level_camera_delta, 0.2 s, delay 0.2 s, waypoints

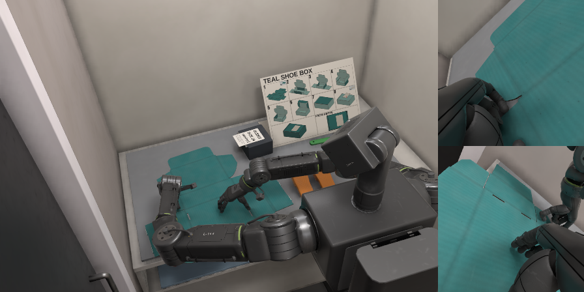R -46 1163 946, 0 100 0, -100 0 -2, 81, tips 13 -11 103, 17 89 104, 3 90 105, -11 90 102, -23 88 86. L -274 1190 1016, 4 100 -9, 39 -10 -92, 25, tips 14 -13 91, 13 -65 92, 5 -37 63, -8 -34 55, -18 -33 50. Base. Camera 1203, -6 67 74, 100 9 0

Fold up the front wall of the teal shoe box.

R500500500500501501500t500500500i500500500m500500500r500499500l500500500 L501499495501500500501t500500500i500498501m500500500r500501500l500500501 B500500500
